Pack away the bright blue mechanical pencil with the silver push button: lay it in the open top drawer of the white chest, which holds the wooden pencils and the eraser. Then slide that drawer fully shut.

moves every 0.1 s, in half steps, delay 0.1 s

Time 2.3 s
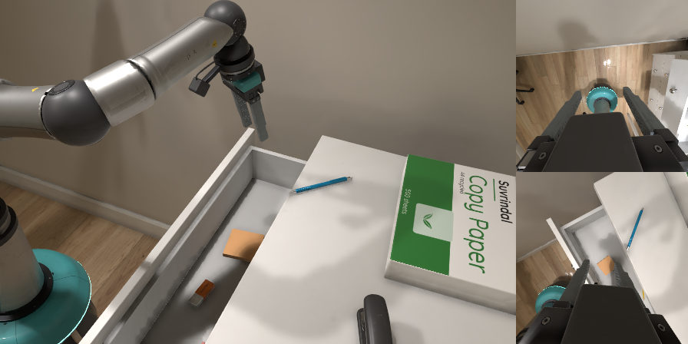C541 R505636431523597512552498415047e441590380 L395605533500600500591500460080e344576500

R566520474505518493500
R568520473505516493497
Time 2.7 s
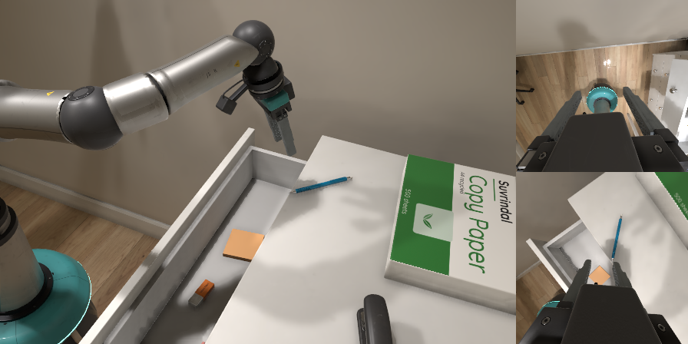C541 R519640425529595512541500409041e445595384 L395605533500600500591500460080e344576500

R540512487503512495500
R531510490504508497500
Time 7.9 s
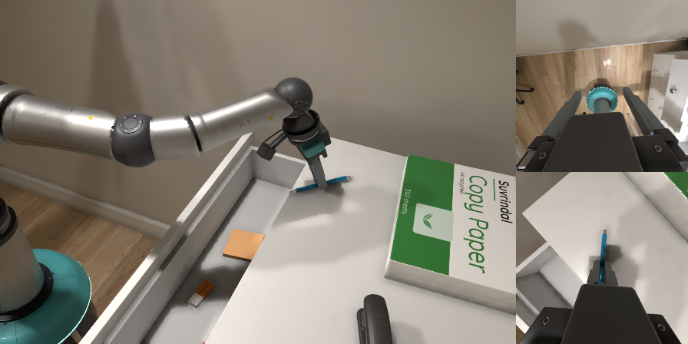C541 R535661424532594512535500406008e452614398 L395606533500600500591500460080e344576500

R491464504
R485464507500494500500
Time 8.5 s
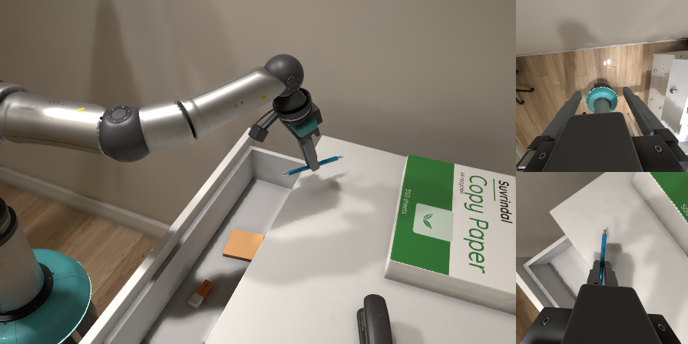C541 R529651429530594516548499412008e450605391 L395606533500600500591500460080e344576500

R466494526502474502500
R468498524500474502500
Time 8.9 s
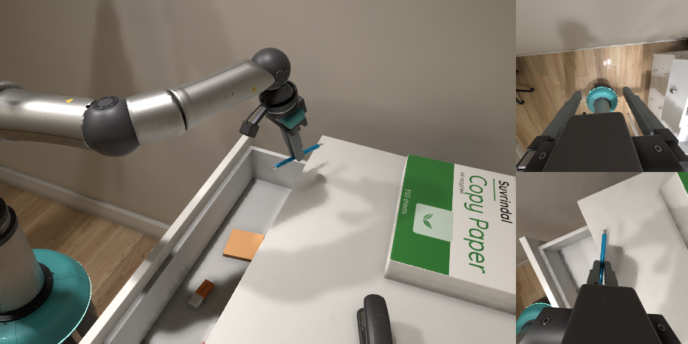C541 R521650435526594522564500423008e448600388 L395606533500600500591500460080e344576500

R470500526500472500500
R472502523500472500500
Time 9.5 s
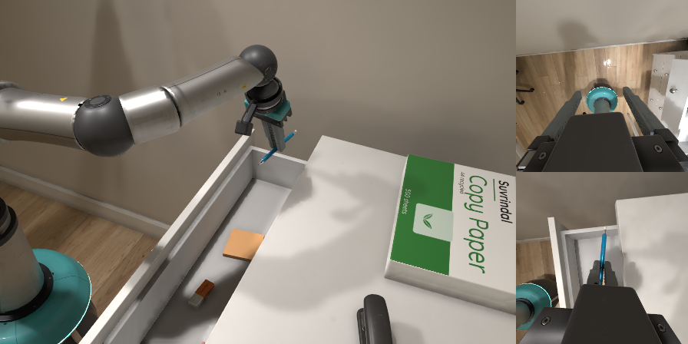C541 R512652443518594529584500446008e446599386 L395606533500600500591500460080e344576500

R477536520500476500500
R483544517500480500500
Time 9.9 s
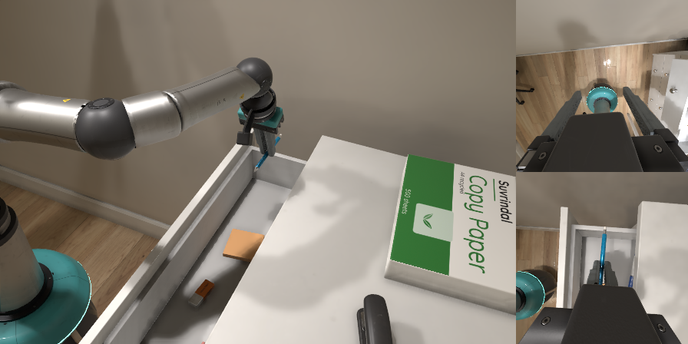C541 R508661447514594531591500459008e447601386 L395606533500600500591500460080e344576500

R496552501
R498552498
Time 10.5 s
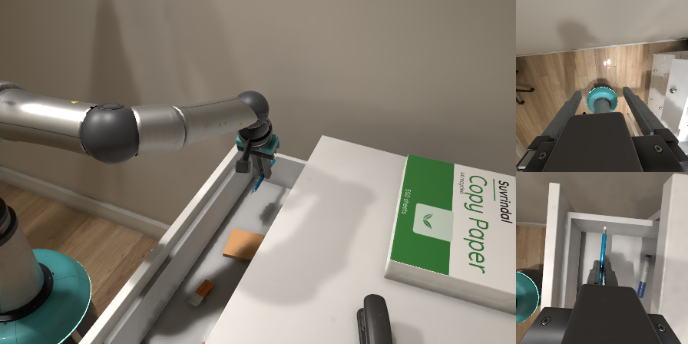C541 R507678447513594531591500460008e448604387 L395606533500600500591500460080e344576500

R500550502
R500544502
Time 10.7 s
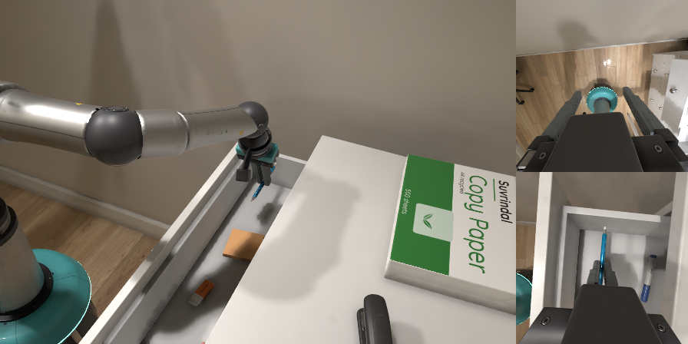C541 R507684447513594531591500460008e449606388 L395605533500600500591500460080e344576500

R502536498
R500528498
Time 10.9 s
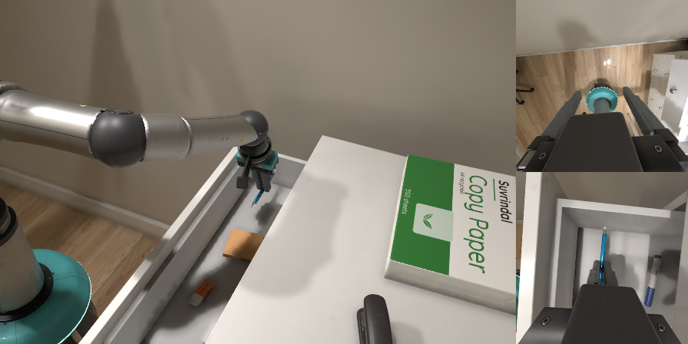C541 R507688447513594531591500460008e449607389 L395606533500600500591500460080e344576500

R500522498
R500512500
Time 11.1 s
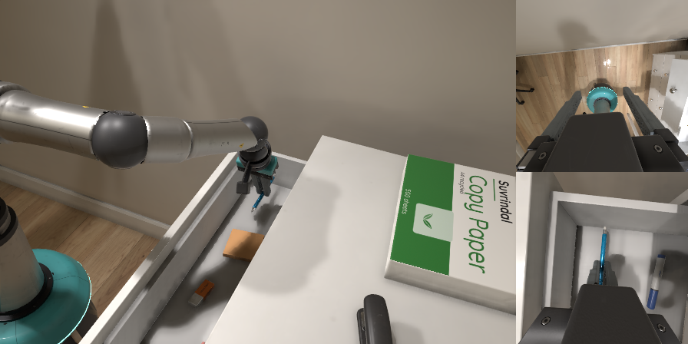C541 R507690447514594531591500460008e449608390 L395605533500600500591500460080e344576500

hold
R500500498
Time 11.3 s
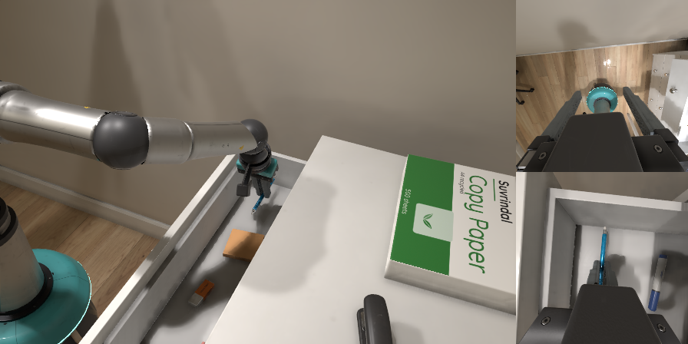C541 R507691447514594531591500459008e449608390 L395606533500600500592500460080e344576500

hold
hold
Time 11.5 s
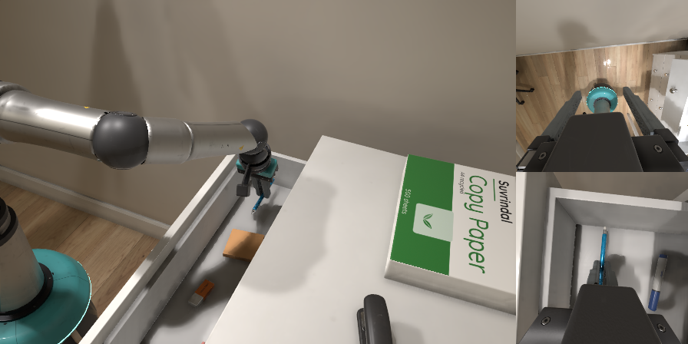C541 R507691447514594531591500460008e449608390 L395605533500600500592500460080e344576500

R502504500
R504510499
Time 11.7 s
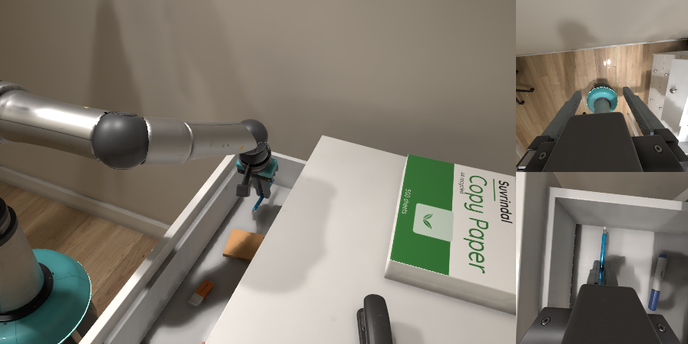C541 R507691447514594531591500460008e450608390 L395605533500600500592500460080e344576500

R502514500
R500516500
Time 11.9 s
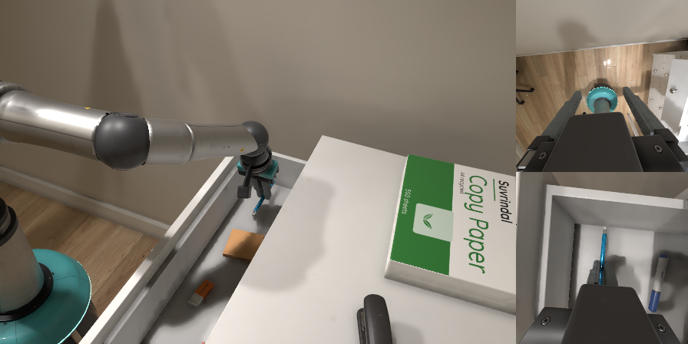C541 R507693447513594531591500460008e450609390 L395606533500600500591500460080e344576500

R502518500
R504522499
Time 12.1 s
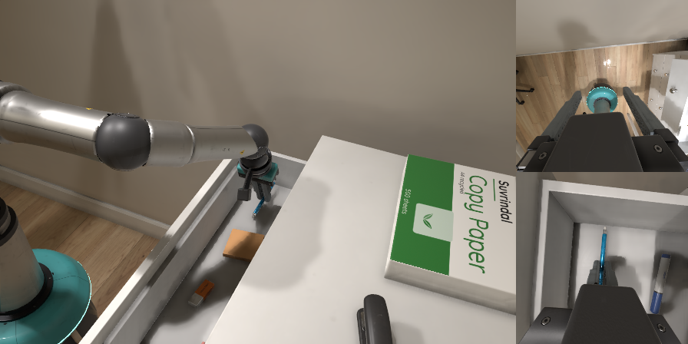C541 R507695447514594531591500459008e450610391 L395605533500600500591500460080e344576500

R504524499
R502522500
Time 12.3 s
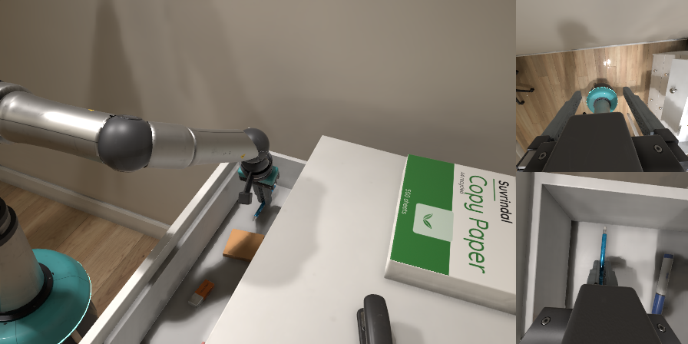C541 R508697446513594531591500460008e450611391 L395606533500600500591500460080e344576500

R502520500
R502518500
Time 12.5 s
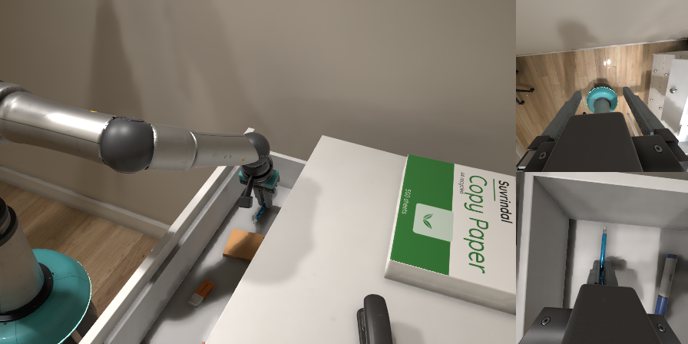C541 R508700446514594531591500460008e451613392 L395605533500600500591500460080e344576500

R502512498
R500508498
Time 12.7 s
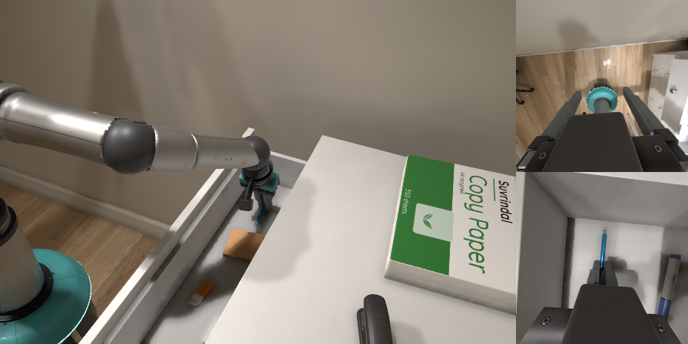C541 R508701446514594531591500460008e451613393 L395605533500600500591500460080e344576500

hold
R498508500
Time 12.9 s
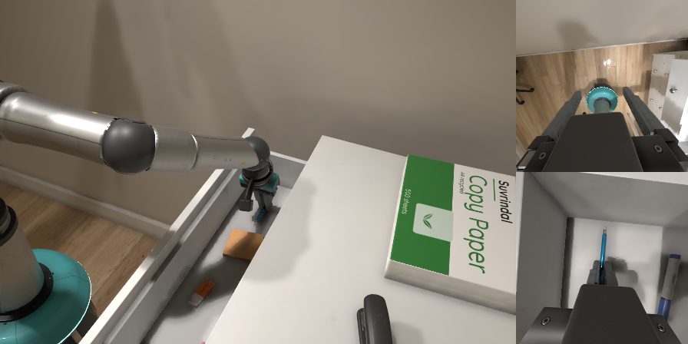C541 R508701446514594531591500459008e451613393 L395605533500600500591500460080e344576500

hold
hold
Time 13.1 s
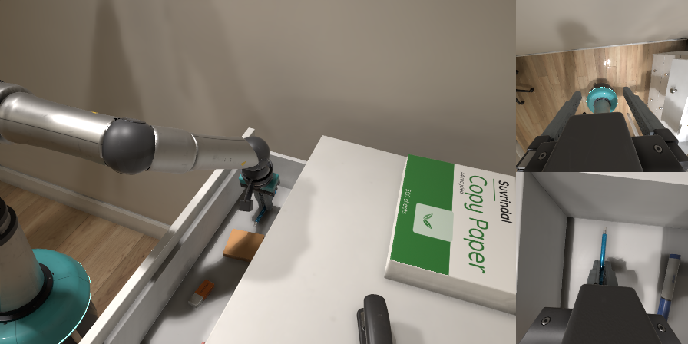C541 R508701446514594531591500459008e451613393 L395605533500600500591500460080e344576500

R498508500500500500518
hold
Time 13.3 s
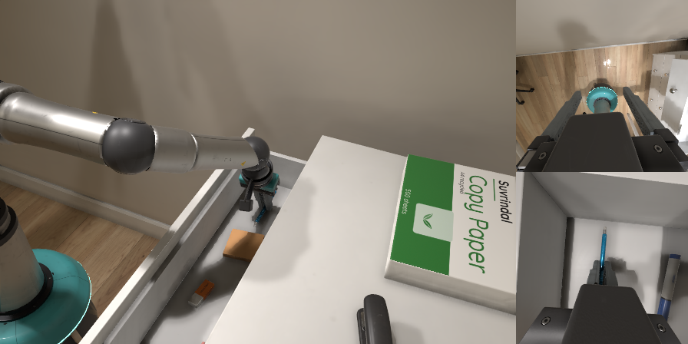C541 R508701446514594531591500459010e451613393 L395605533500600500591500460080e344576500

R500506500
hold
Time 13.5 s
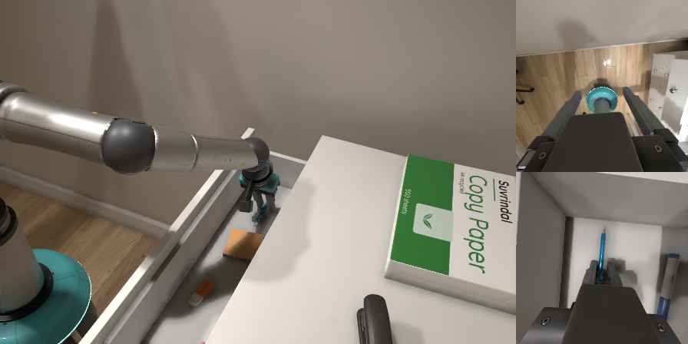C541 R509701446515594531591499459025e451613393 L395606533500600500591500460080e344576500

hold
hold
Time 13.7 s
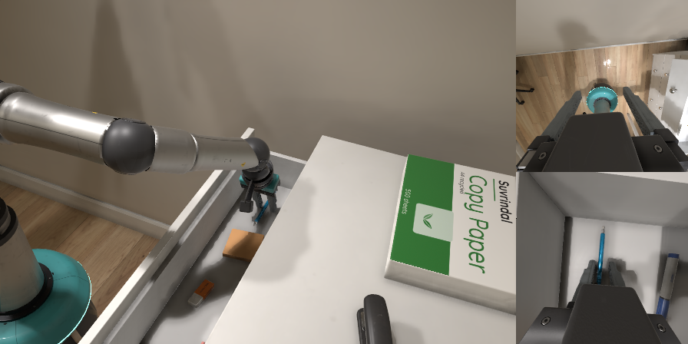C541 R509701446515594531591499459025e451613393 L395605533500600500592500460080e344576500

hold
hold
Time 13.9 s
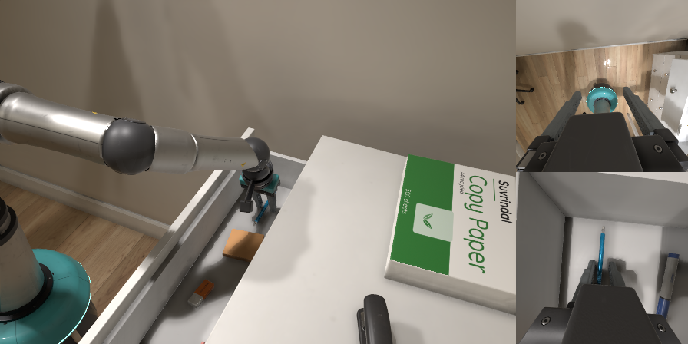C541 R509701446515594531591499459025e451613393 L395605533500600500592500460080e344576500

R494496503
R495484505
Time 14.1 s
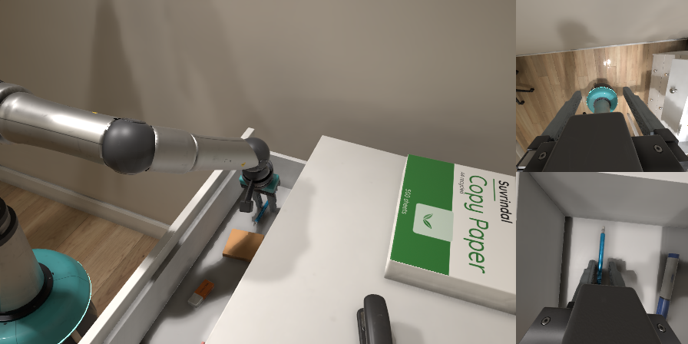C541 R508701446514594531591500460026e451613393 L395606533500600500592500460080e344576500

R500464502
R500450500
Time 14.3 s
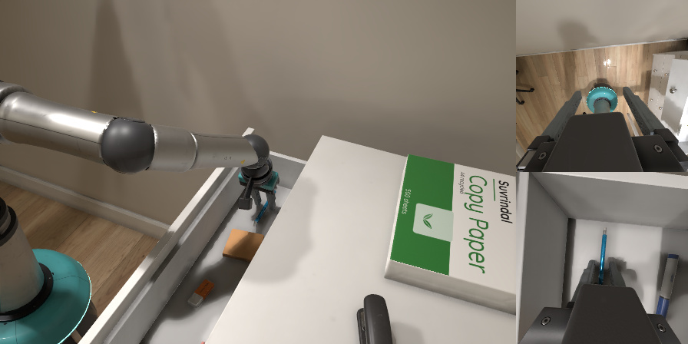C541 R508697447514594531591500459026e450611392 L395606533500600500591500460080e344576500

R500442498
R500434498
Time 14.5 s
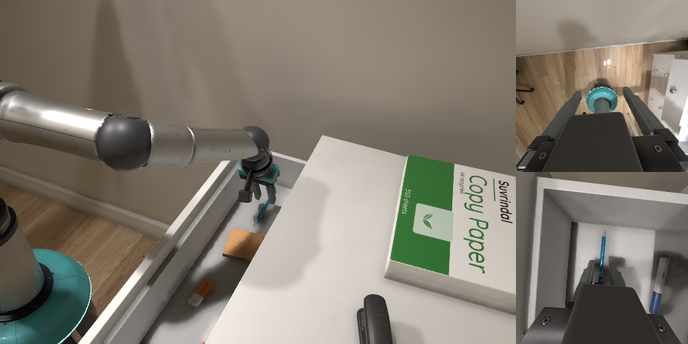C541 R508691446514594531591500459026e450608390 L395605533500600500591500460080e344576500

R498430498
R496432501500500502503
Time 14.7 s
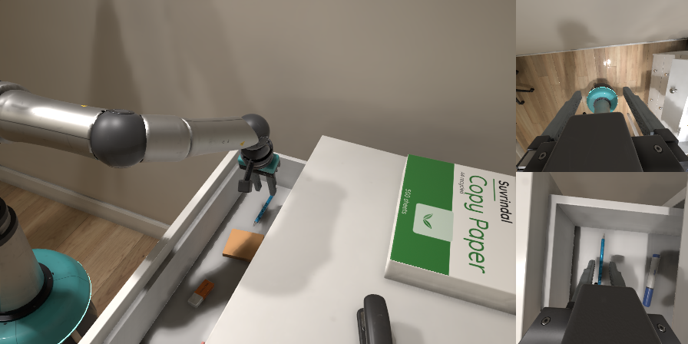C541 R508683446514594531591500459026e449605388 L395605533500600500591500460080e344576500

R493440497500508502500
R491448494500518500492
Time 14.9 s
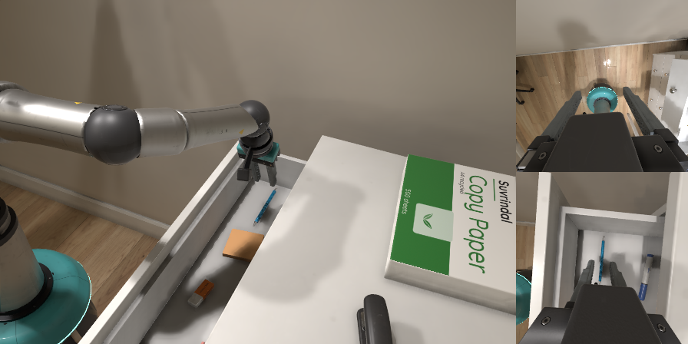C541 R507678446514594531591500459029e448604387 L395606533500600500591500460080e344576500

R486454490500524500500
R482458489500528500492
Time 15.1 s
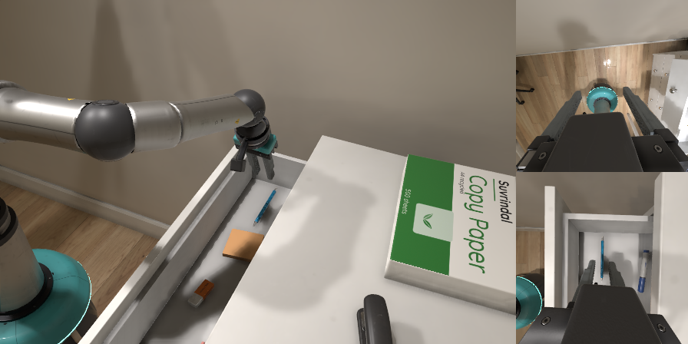C541 R505671445517594529586500449020e446598384 L395606533500600500591500460080e344576500

R479460487500530500500
R479462487500530500497
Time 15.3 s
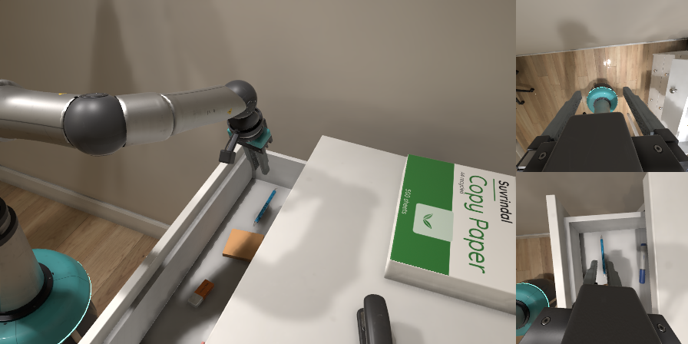C541 R503667443521594527580500440017e443594382 L395606533500600500591500460080e344576500

R478470490500530500500
R474482490500530500500
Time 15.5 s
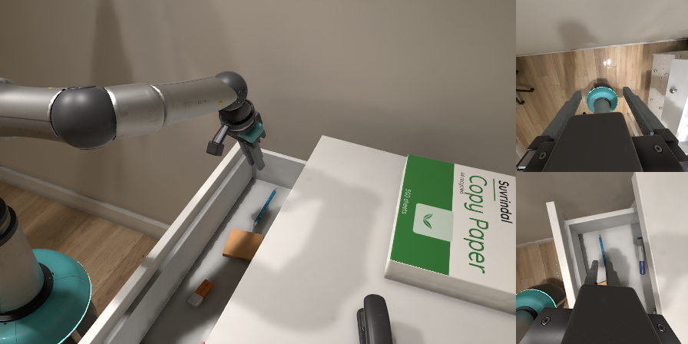C541 R501663442524594524572499431014e441590380 L395606533500600500591500460080e344576500

R468488494502530500500
R466492494502530500496
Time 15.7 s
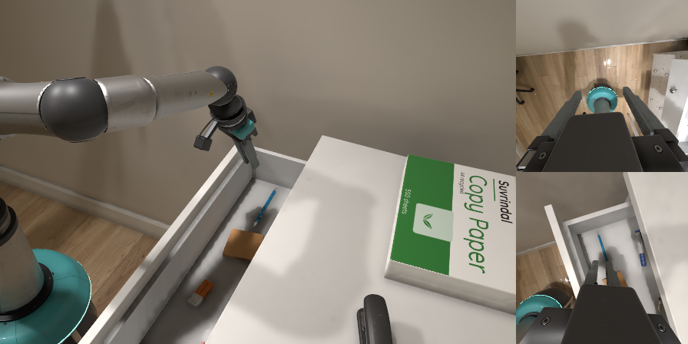C541 R497662441527594522564500423014e439586379 L395606533500600500591500460080e344576500

R466496492500530500500
R466496492502530500500
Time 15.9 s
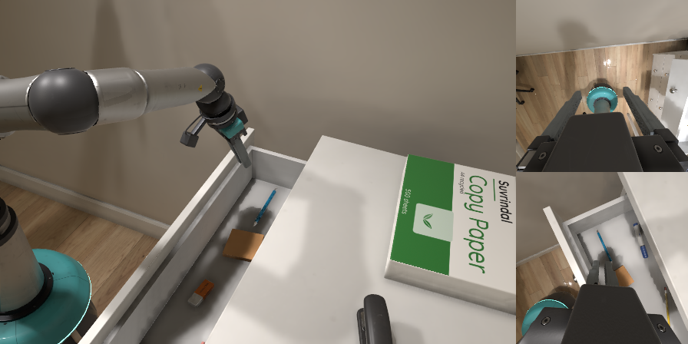C541 R494661440530594519555499416010e436583379 L395606533500600500591500460080e344576500

R468496492502530500500
R470498491500530500497
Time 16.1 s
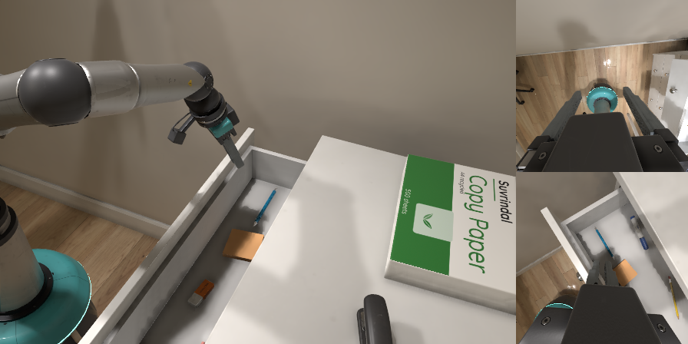C541 R491661440532593517547500412010e435581379 L395606533500600500591500460080e344576500

R470498491500530500500
R468498492500530498495
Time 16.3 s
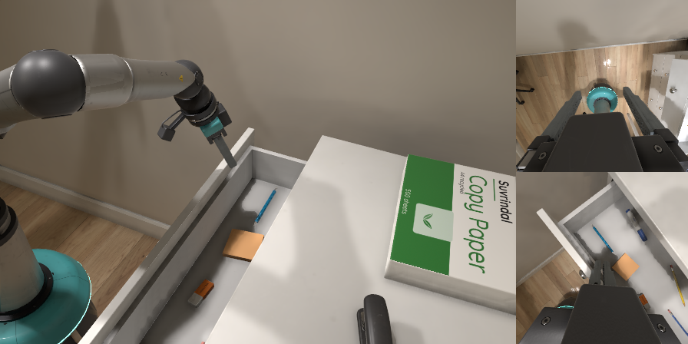C541 R487661438534593512534500406004e433577379 L395606533500600500591500460080e344576500

R468498492502530498500
R468500492502530500500
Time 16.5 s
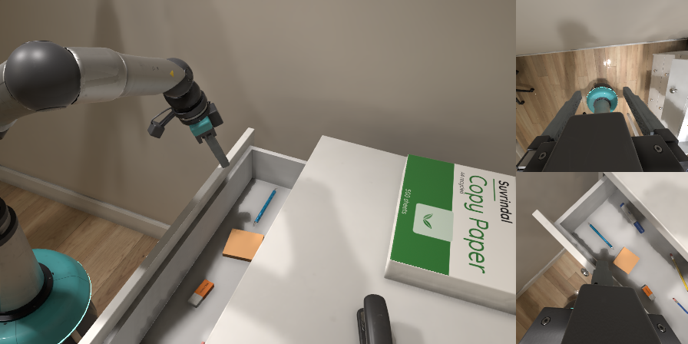C541 R484660438536593509526499403000e432575380 L395605533500600500591500460080e344576500

R466502490500530500500
R463506488500530498500
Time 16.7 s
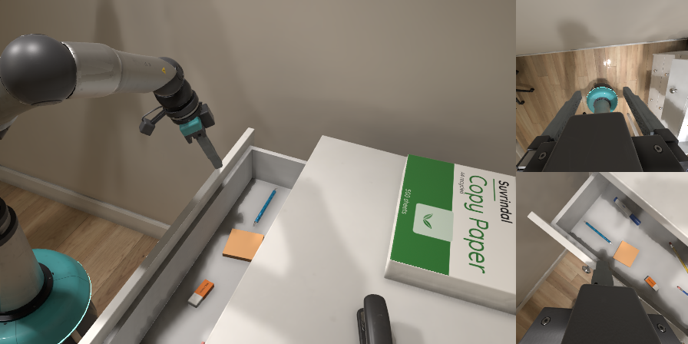C541 R480660437537593506515500401000e431574380 L395605533500600500591500460080e344576500

R461512489500530498500
R461514489502530498500
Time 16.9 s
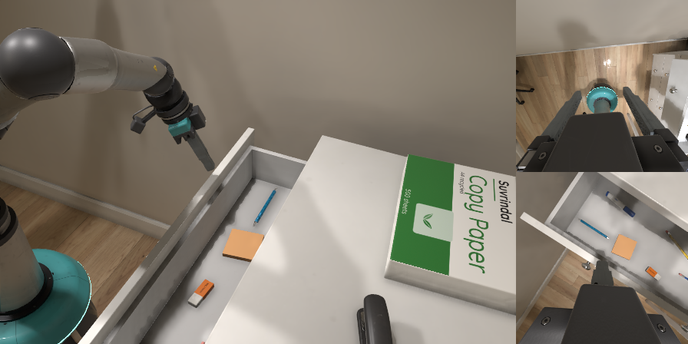C541 R476661435538592501504500400000e431572381 L395606533500600500591500460080e344576500

R463516486500530498500
R463516484500530498500
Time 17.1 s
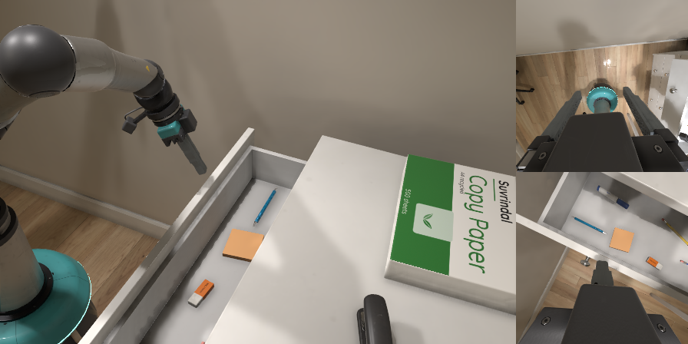C541 R471663433539592496489500401000e431571382 L395605533500600500591500460080e344576500

R463522486500530498500
R467530488499528496500
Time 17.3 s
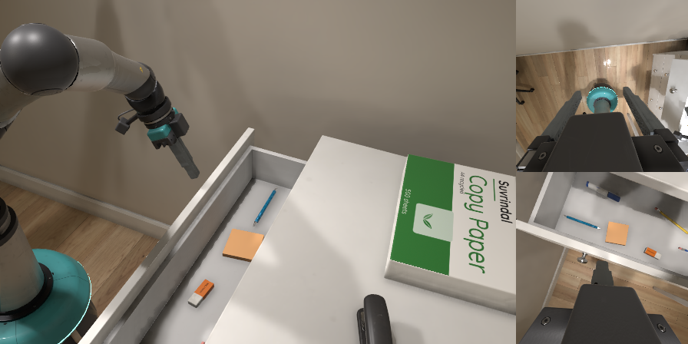C541 R467666432539591491478500402000e432572383 L395605533500600500591500460080e344576500

R478544490499522496500
R488556490499516496500
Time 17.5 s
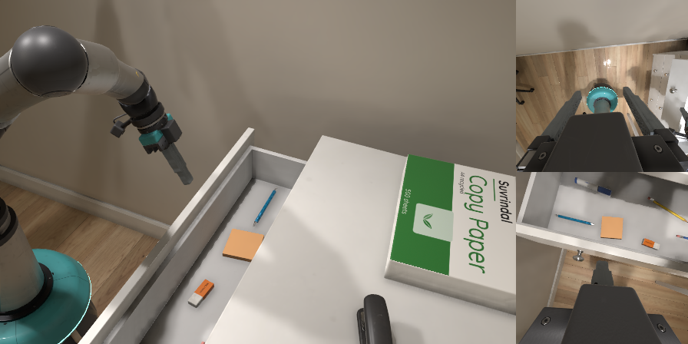C541 R465669431540591488471500404000e434573384 L395605533500600500591500460080e344576500

R496558489497514496500
R498552490497512496500
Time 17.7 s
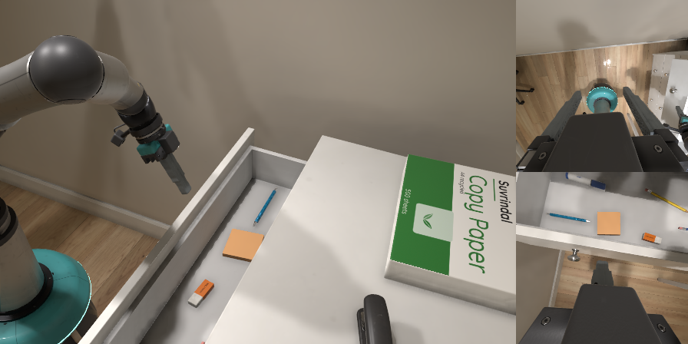C541 R464675430540590485466500406000e438577386 L395605533500600500591500460080e344576500

R499540494499510496500
R497526494
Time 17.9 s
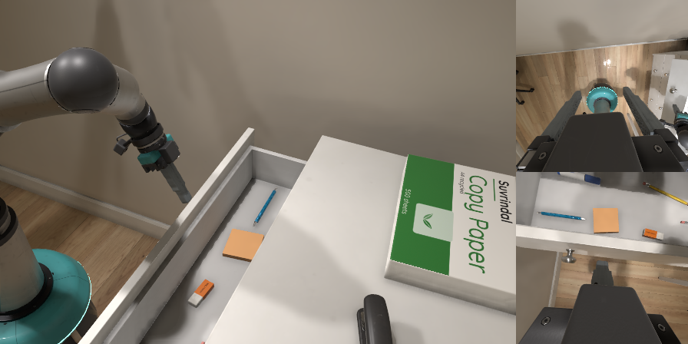C541 R464680429541590483462500408000e441582388 L395606533500600500591500460080e344576500

R498512498500502498500
hold
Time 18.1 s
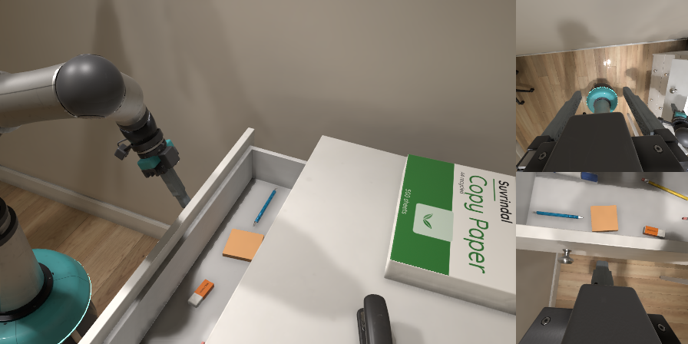C541 R463683428542589482460500408000e443584388 L395605533500600500592500460080e344576500

R500500500
hold
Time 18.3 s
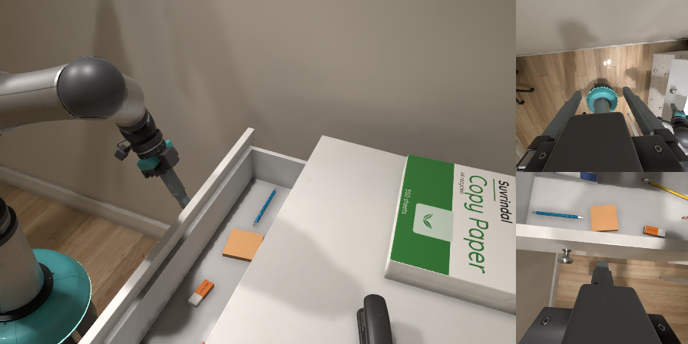C541 R463683428542589482460500408000e443585389 L395605533500600500592500460080e344576500

hold
R504500499
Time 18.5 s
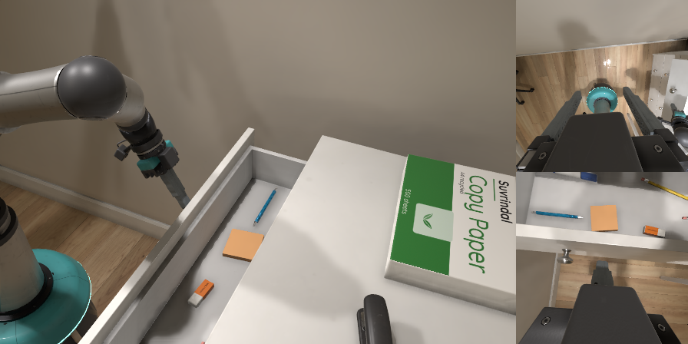C541 R463683428542589482460500408000e443585389 L395605533500600500592500460080e344576500

R510500498
R513500496
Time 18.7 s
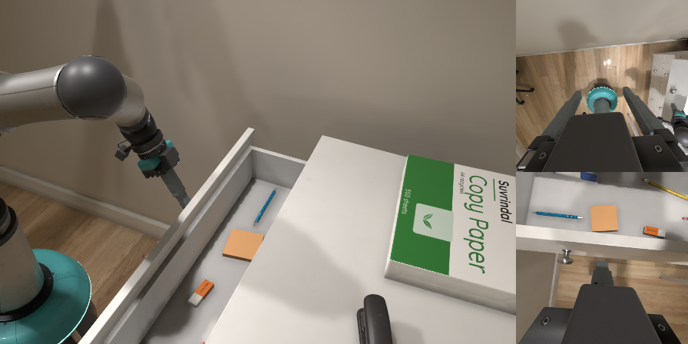C541 R464683428542589482460500408000e443585389 L395605533500600500591500460080e344576500

R513500494
R513500494
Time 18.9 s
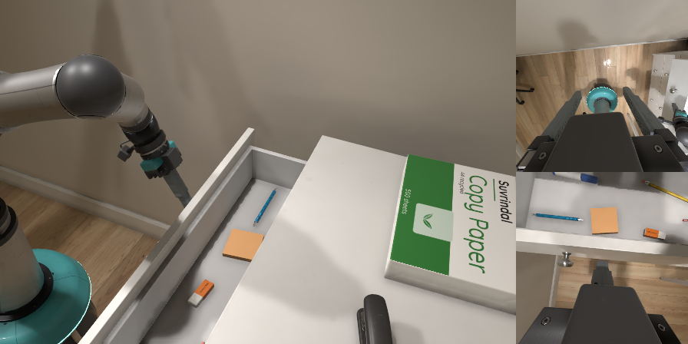C541 R466683428542589482460500408000e443584388 L395606533500600500591500460080e344576500

R513502496
R511500496
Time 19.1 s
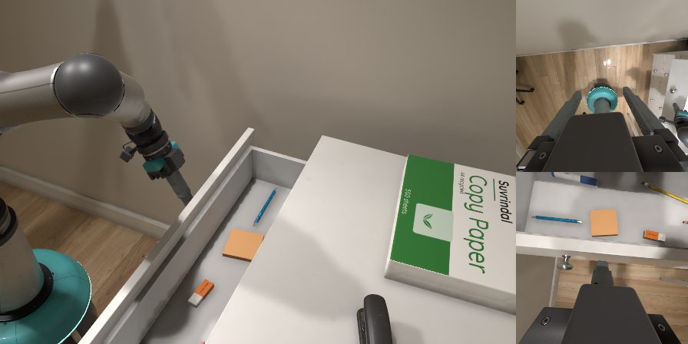C541 R467683427542589482460500408000e443584388 L395606533500600500591500460080e344576500

R509500496
R509498496
